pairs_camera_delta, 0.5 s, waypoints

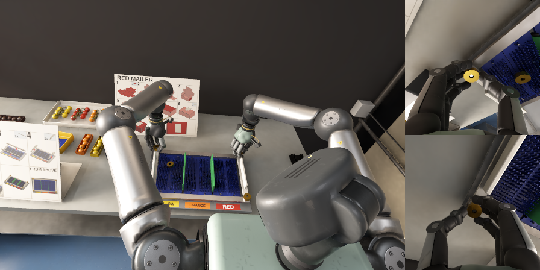R 182 82 1061, -10 77 63, -84 27 -47, 23, tips 0 -17 144, 23 8 144, 0 23 148, -23 8 144. L -212 55 1027, -11 77 62, 70 51 -51, 25, tips 0 20 145, 23 -9 144, 0 -23 148, -23 -9 144. Base. Camera 806, 11 -72 -68

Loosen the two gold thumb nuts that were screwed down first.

R: position x=+0 y=+0 z=+0 rotation rx=-0.1 ry=-0.1 rz=+0.0 grip=-15 thumb thumb_x=+0 thumb_y=+5 thumb_z=-1 index index_x=+0 index_y=+1 index_z=+1 middle middle_x=+0 middle_y=-12 middle_z=-4 ring ring_x=+0 ring_y=+2 ring_z=+1 | L: position x=-1 y=-6 z=-1 rotation rx=-3.5 ry=+25.5 rz=+20.4 grip=+11 thumb thumb_x=+0 thumb_y=+7 thumb_z=-1 index index_x=+0 index_y=-12 index_z=+1 middle middle_x=+0 middle_y=-4 middle_z=+0 ring ring_x=+0 ring_y=-12 ring_z=+1 | base forward=+0 left=+0 turn_left=+0.0
